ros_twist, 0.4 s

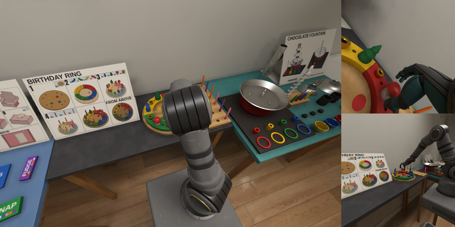R 563 -82 75, 28 -18 -94, 95 -6 30, 54, tips 13 6 104, 18 73 106, 3 73 105. Base. Camera 12 134 617, 60 -20 -78, -32 -95 0

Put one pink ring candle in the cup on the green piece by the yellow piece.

twist: {linear: {x: -0.031, y: -0.009, z: 0.078}, angular: {x: 0.00, y: 0.00, z: 0.00}}
gripper: {position: 0.054}
thumb: {thumb_x: 0.000, thumb_y: 0.000, thumb_z: 0.000}
index: {index_x: 0.000, index_y: 0.000, index_z: 0.000}
middle: {middle_x: 0.000, middle_y: 0.000, middle_z: 0.000}
cmd_vel: {linear: {x: 0.000, y: 0.000}, angular: {z: 0.000}}
